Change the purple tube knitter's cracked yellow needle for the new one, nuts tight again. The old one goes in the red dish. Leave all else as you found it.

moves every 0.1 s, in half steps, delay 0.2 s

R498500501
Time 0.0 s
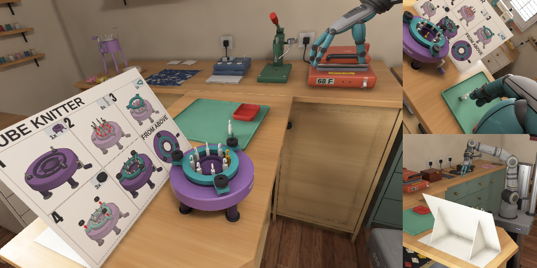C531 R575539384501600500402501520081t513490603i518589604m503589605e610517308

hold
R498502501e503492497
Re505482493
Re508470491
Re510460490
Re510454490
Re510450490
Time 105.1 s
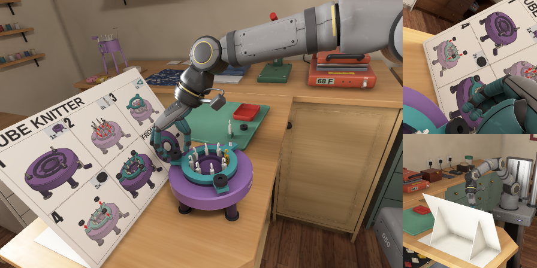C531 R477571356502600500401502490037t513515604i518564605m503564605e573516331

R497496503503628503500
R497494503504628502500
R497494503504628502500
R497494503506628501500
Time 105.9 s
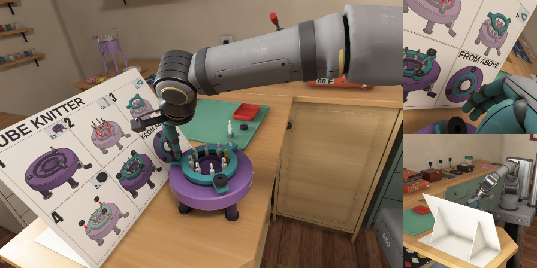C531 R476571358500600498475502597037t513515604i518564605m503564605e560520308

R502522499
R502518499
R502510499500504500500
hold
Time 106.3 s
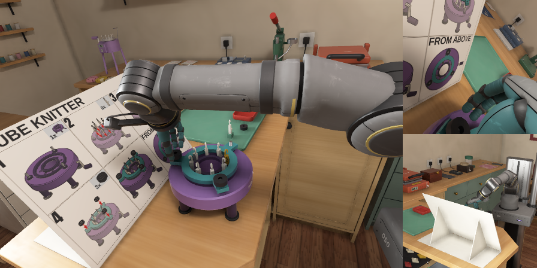C531 R476572358499600499516501599037t513515604i518564605m503564605e550534310

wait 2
Rt500502500i500499500m500499500
Rt500505500i500495500m500495500
Rt500505500
Rt500504500i500495500m500495500
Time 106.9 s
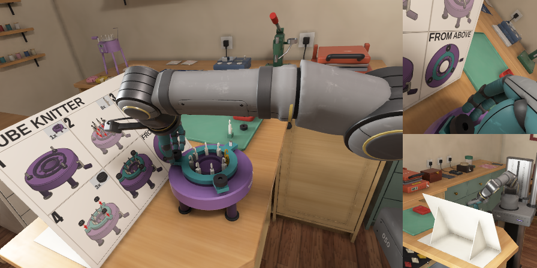C531 R476574358499600499518501598036t513515604i518564605m503564605e550534310

Rt500504500i500495500m500495500
Ri500495500m500495500
Rt500504500i500494500m500495500
Rt500501500i500498500m500499500
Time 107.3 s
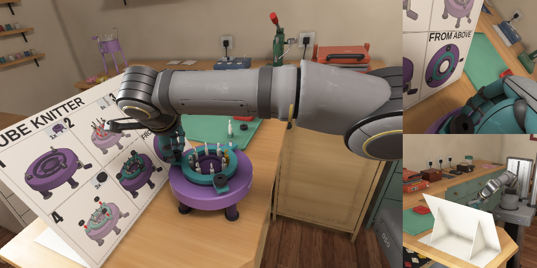C531 R476574358499600499518501598025t513520604i518558605m503558605e550534310

Rt500509498i500494498m500498499
Rt501516495i499490496m500495497
Rt502520493i499487495m500494497
R500498503500476500500t502519494
R500498503500442500500t501519494i499487496m501492498
R501498502500410500500e574398489
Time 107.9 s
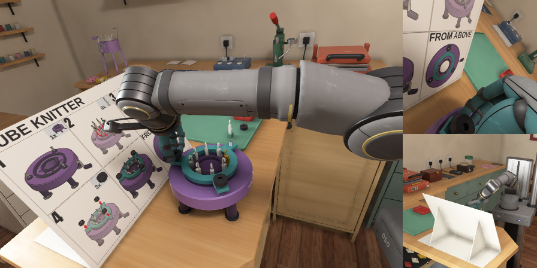C531 R476574358499600499517501599019t513523604i518554605m503555605e550534310

R503500500500390500500m501493498
R502500499500378500500
R502500499500374500500
R503498497501372502500
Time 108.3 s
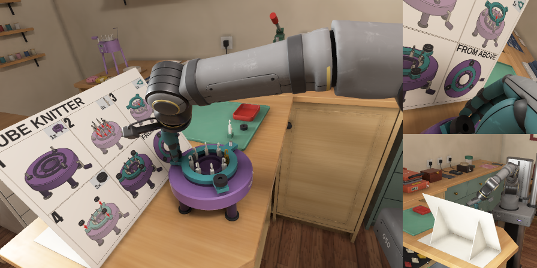C531 R476574358500600499469502595019t514522604i517553605m504554605e559521308

R504500499501374502500
R503500500501374502500
R504500502498374501500
R503500503498372501500
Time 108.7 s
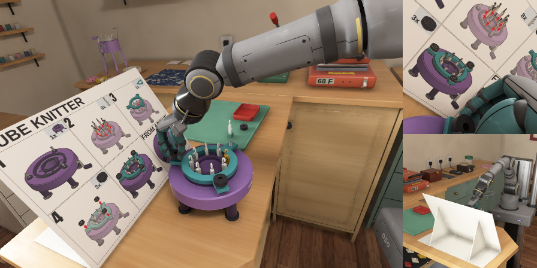C531 R476574357502600499415502552019t514523604i517554605m504555605e570512315

R503498503497372503500
R503498503497372503500
R503498503497374503500
R501498504497390503500
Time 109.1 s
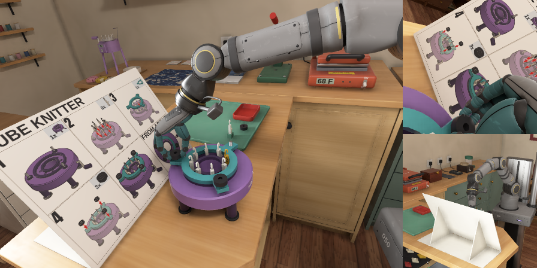C531 R477574356502600501401503484019t514523604i517554605m504555605e573516331

R502500506496426501500
R503500503
R503500503t498520494i500488496
hold
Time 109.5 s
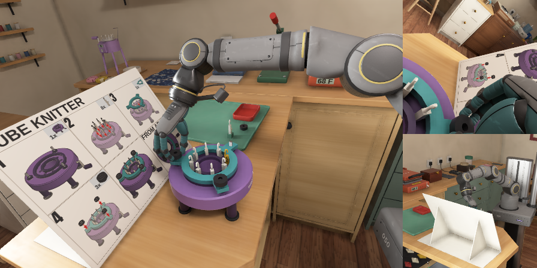C531 R477573356501600501425501434019t515523604i517554605m504554605e565531341

hold
R501500502500500500500t498516495i499490497m500494498
Rt499507498i500496499m500497499
Rt501500500i500501500m500500499
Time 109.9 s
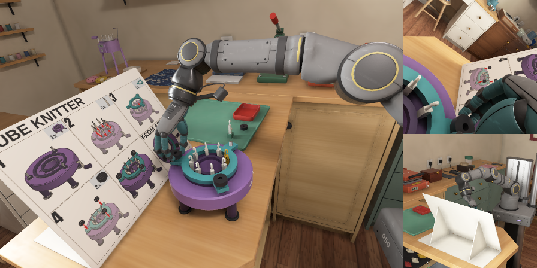C531 R477573357501600500427501432019t514523604i518554605m504555605e563534341

Rt501499500i500501500m500501500
Rt500498500i500501500m500501500
Rt500498500i500501500m500502500
Rt500495500i500504500m500505500
Rt499494500i500508500m500508500
Rm500506500
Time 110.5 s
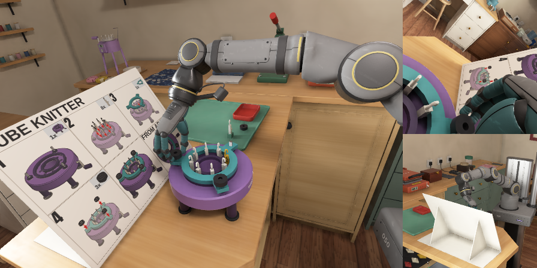C531 R477573357501600500427501432024t514521604i518557606m504557605e564534341

Ri500504500m500503500
Rt499499500
hold
R500498500
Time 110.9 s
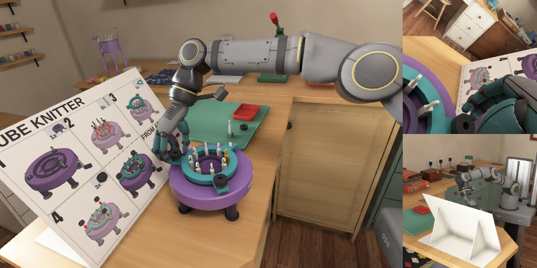C531 R478574357501600500427501432037t513515604i518564606m503564605e564534341

R500490500
R501480502500502500500
R498478501500528500500
R498486501500562500500
R500494500500592500500
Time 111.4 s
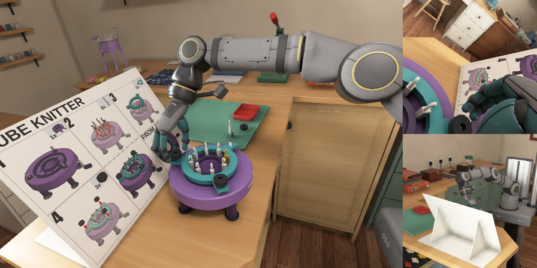C531 R477572357501600500426501432037t513515604i518564606m503564605e564534341

R500498500500612500500
R500498500501620502500
R501498502501626502500
R500498503501626502500
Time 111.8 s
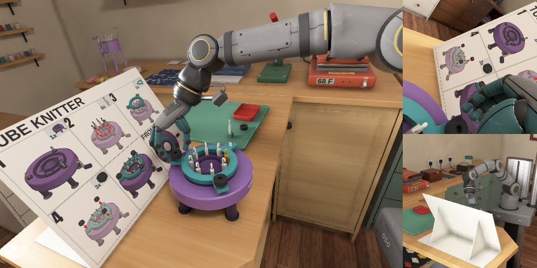C531 R477571357502600500403502476037t513515604i518564606m504564605e572521336

R498496501501626502500
R497494503503626503500
R497494503503628503500
R497494503504628502500
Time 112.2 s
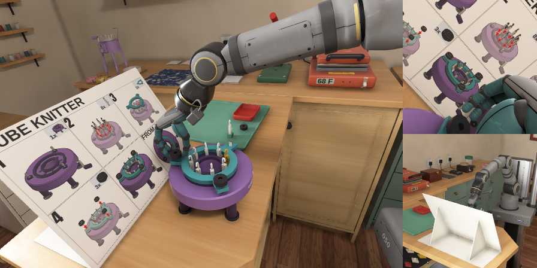C531 R477571357502600498410503544037t513515604i518564606m504564605e573512321

R497494503506628501500
R497494503506624501500
R498496501504614499500
R498498501504602499500
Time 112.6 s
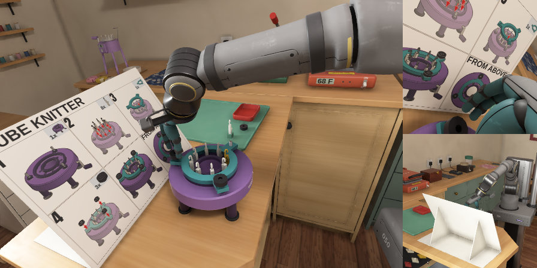C531 R476571358500600497461503592037t513515604i518564606m504564605e565516310

R500510497503574497500
R502522496
R505522496
hold
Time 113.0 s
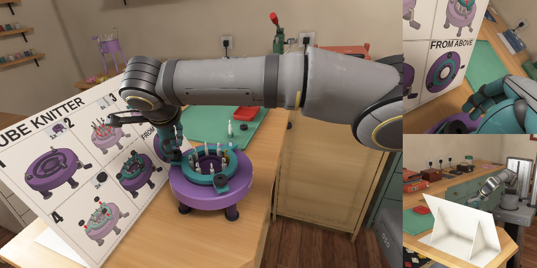C531 R476571358499600499513501599037t513515604i518564606m504564605e551531310

hold
hold
hold
Rt500505500i500494500m500495500
hold
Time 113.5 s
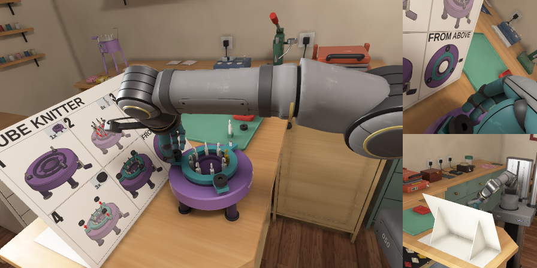C531 R476573358500600499517501598037t513515604i518564606m504564605e550534310

Rt500505500i500494500m500495500
Rt500504500i500494500m500495500
Rt500504500i500494500m500495500
Rt499501500i500493500m500495500
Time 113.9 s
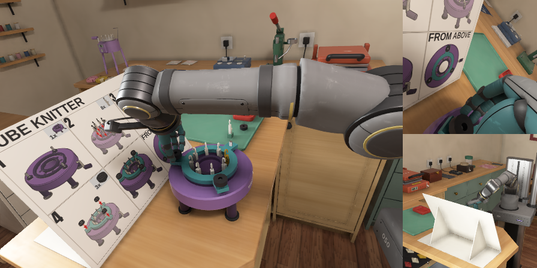C531 R476573358500600499517501598026t513519604i518558606m504559605e550534310

R498498501500488500500t499499500i499499499m500494500
R498500501500454500500t500504499i499495498m500499499
R499500498498420501500t501513497i499491497m500498498
R500500497498394501500t502520494i499488496m500496497
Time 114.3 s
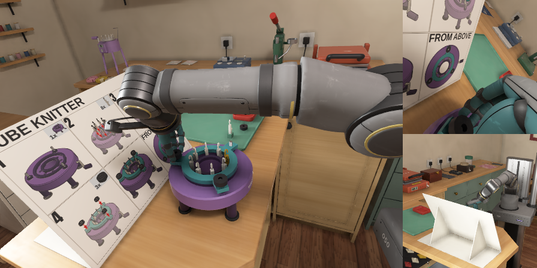C531 R476573358500600499514500599023t513519605i518555606m503554606e550534310

R503500497498380501500t501517495i500491497
R504500499500374500500t500518495i500489497
R504500499501372502500t500519494i500488496m500495498
R504500499501372502500t499519494i499487496m501494498
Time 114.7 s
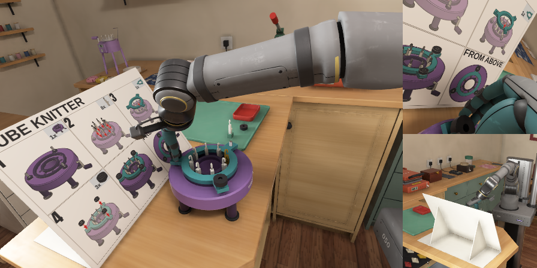C531 R476574357501600498458502591019t515522604i518553605m503554605e561519309

R504500502501374502500
R503500503501374502500
R503500503500374503500
R503498503498372501500
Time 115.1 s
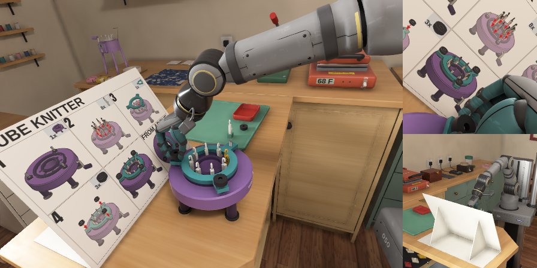C531 R476574356502600500409502541018t514523604i518554605m504555605e572512318

R502498506497372503500
R502498506497376503500
R502498506497382503500
R502498506497414503500
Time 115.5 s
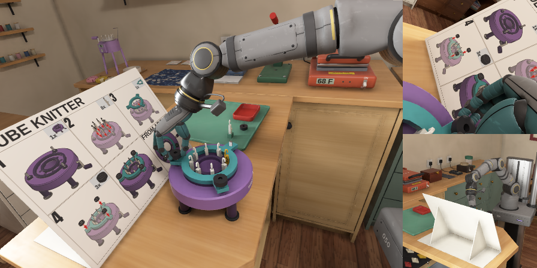C531 R477573356502600501404502472018t513523604i518553605m504555605e573518333

hold
hold
hold
hold
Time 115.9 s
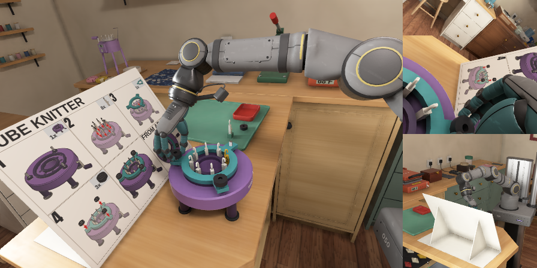C531 R477573356500600501426501433018t515522604i518553605m504554605e565532341

hold
Rt499511497i499493498m500497499
Rt500501500i500499500m500499500
Rt500499500i500501500m500501500
Rt500498500i500501500m500502500
R501500504t500498500i500502500m500502500
Rt500498500i500502500m500503500
Rt499494500i500509499m500507500
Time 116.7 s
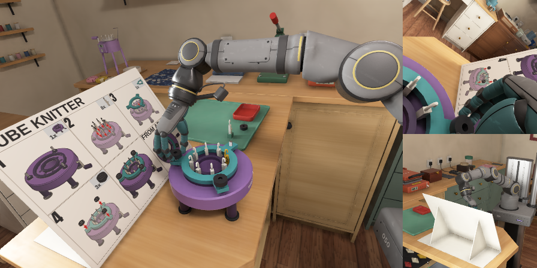C531 R477573356500600500427501432022t515520604i518555606m504556605e564533341

Rt498495500i499510499
Ri499508499
Ri500502500
R500494500t499500500i500499500
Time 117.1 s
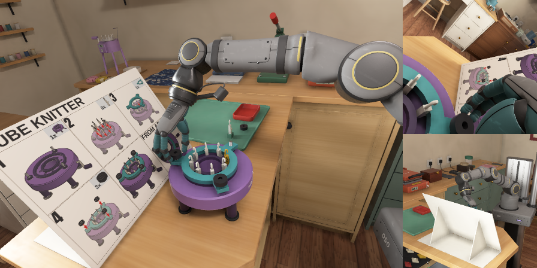C531 R477573357500600500427501432033t514516604i518562605m504562605e564534341

R500484500
R499478498500514500500
R499484498500546500500
R499492498500580500500
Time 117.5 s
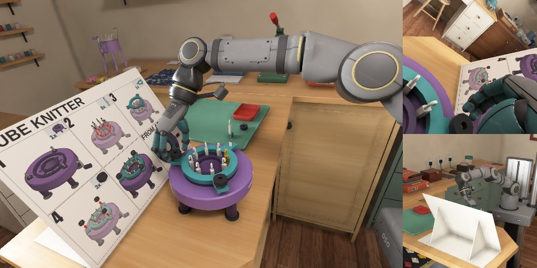C531 R477572357500600500427501432036t513515604i518564605m504563605e564534341

R501496502500606500500
R501498502500618500500
R501500502500624500500
R500498503501626502500
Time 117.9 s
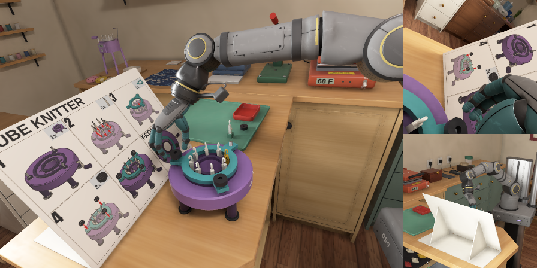C531 R477571356501600500408501461036t513515604i518564605m504563605e571522337

R498496501501628502500
R497494503503628503500
R497494503503626503500e462506422
R497494503504628502500
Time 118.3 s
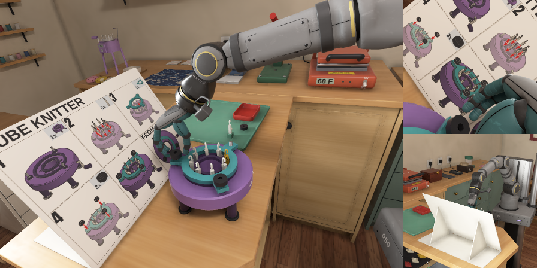C531 R477571357502600499405503530036t513515604i518564605m504563605e573512323

R498496504504628502500
R498496501504626499500
R498496501504616499500
R497498500504606499500
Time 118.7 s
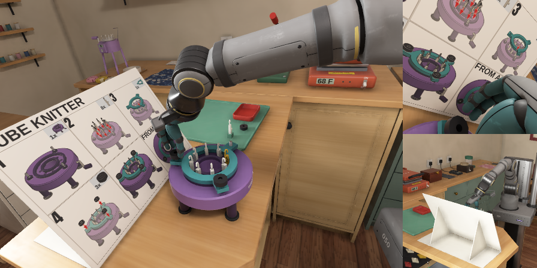C531 R476571357500600497447503585036t513515604i518564605m504563605e566515312

R499504498503586497500
R500516497502554499500
R503522497502526499500
hold
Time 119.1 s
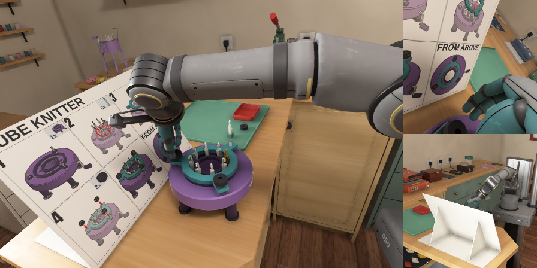C531 R476570358499600499506501600036t513515604i518564605m504563605e553529310

hold
hold
hold
hold
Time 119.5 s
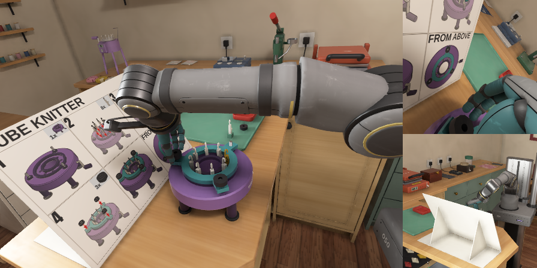C531 R476573358499600500517501598036t513515604i518564605m504563605e550534311

Rt500505500i500496500m500495500
hold
Rt500505500i500496500m500495500
Rt500504500i500496500m500495500
Rt500504500i500496500m500495500
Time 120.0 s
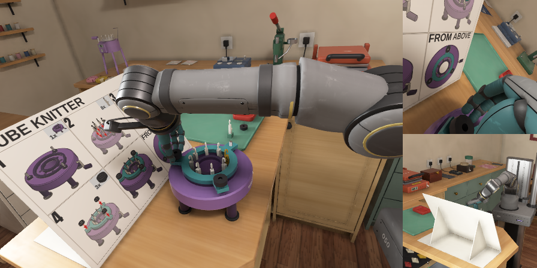C531 R476573358500600500517501599029t513519605i518561605m504559605e550534311

Rt500499500i500496500m500495500
Ri500496500m500499500
Ri500496500
R498500501500486500500i500496500
R498500501500452500500t500504499i500499499m500498499
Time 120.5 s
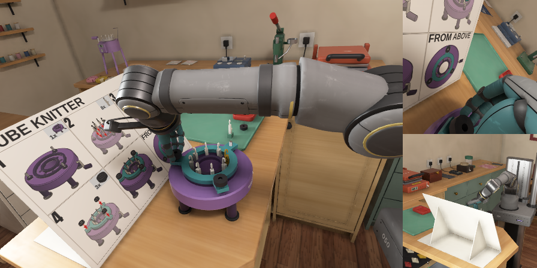C531 R476573358500600500517500599024t513519605i518556605m504555606e550534311

R500500500500420500500t501510498i500496499m500496499
R503498497500394500500t501511498i500496499
R503500497500382500500t500512498i500495499m500496499
R504500499500376500500t499513497i500494498m500495498
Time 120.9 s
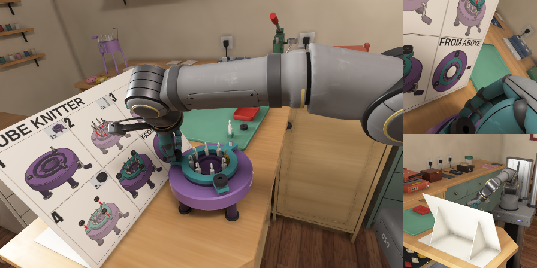C531 R476573358500600499497501600021t513520604i518553605m504554605e554527309

R503500500498374501500t498514496i499492497
R503498500498372501500t498516496i499491497m500494498
R504498502501372502500t498517494i499490496m500493497
R503498503501372502500t498518494i499489496
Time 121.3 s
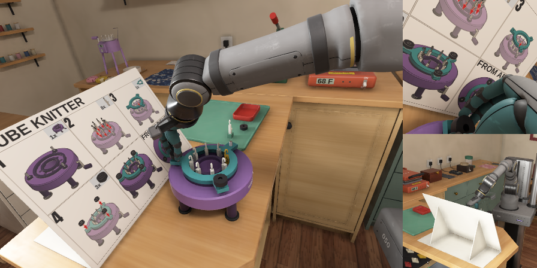C531 R476574357501600499435502576019t515522604i518553605m504554605e567514313

R504498505500374503500m501492497
R502496506498372504500
R502496506497372503500
R502496506497376503500
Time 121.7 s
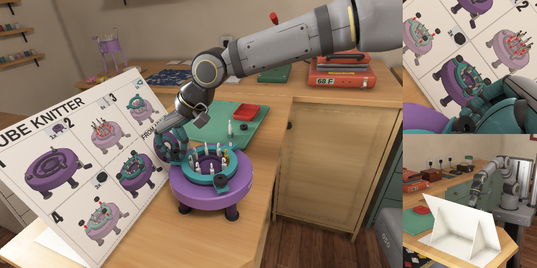C531 R476574356503600500401503516018t515523604i517553604m503554605e574514326

R501496507497384503500
R502494506497414503500
R502492506t496518494i500490497
hold
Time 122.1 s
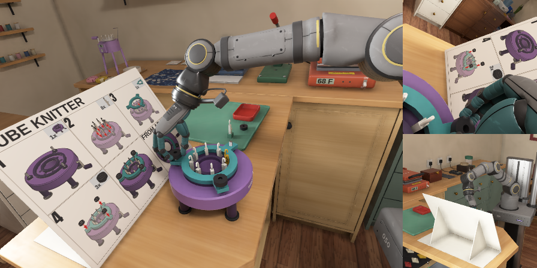C531 R477573356502600501414502449018t515522604i517553604m504554605e569526340

hold
R501498504500498500500
hold
hold
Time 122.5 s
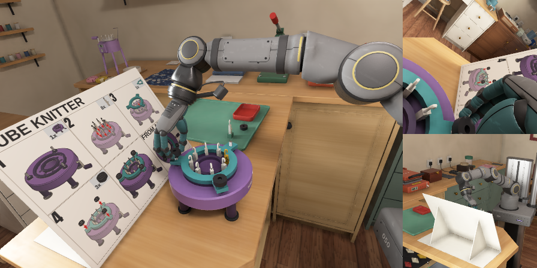C531 R477572356501600500427501432018t512523604i518552604m504555606e564534341

hold
R500494503
R500490503
R500488503t501517495m500491496
R500486503
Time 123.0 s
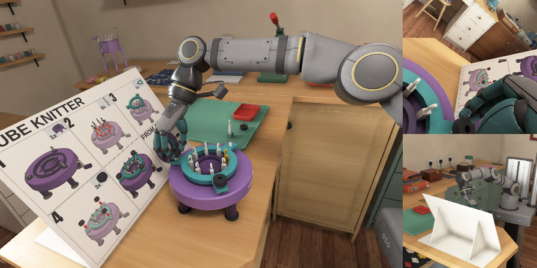C531 R477572356501600500427501431018t511523604i518552604m504555606e563534341

R501480502
R501474502
R503468500t503518494
R503470500
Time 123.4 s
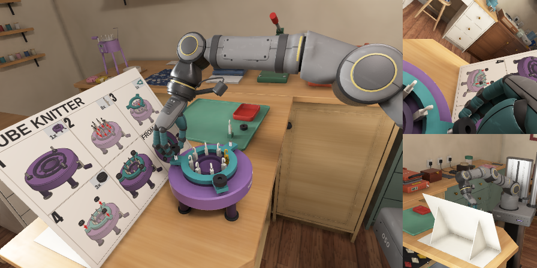C531 R477570357501600501427501432018t510522604i518552604m504555605e563535341

R503478500
hold
hold
hold
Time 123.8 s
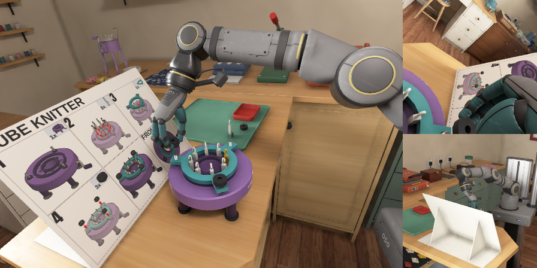C531 R478565357501600501427501432018t511522604i518552604m504555605e562535340

hold
R504496517500514500500
R508496532500528500500
R515496544500538500500
R516496549500542500500
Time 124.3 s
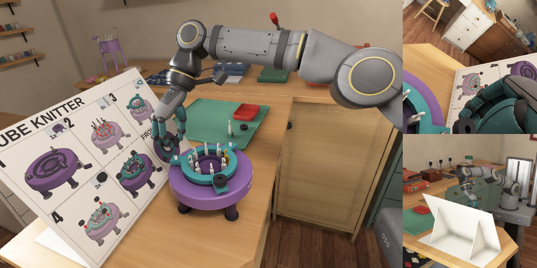C531 R478565357501600500426501433018t511522604i518552604m504555605e562535340

R518496550500544500500t503518495
R516496551500544500500
R518496550501544502500
R518496550501544502500
